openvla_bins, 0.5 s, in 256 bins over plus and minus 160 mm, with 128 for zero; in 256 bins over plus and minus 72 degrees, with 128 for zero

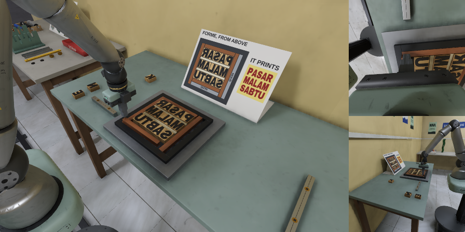R -198 -11 796, 0 75 66, 67 -49 55, 0. Base. Camera 587, -1 -75 -66

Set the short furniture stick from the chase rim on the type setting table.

138 130 117 130 126 128 60 128 128 128
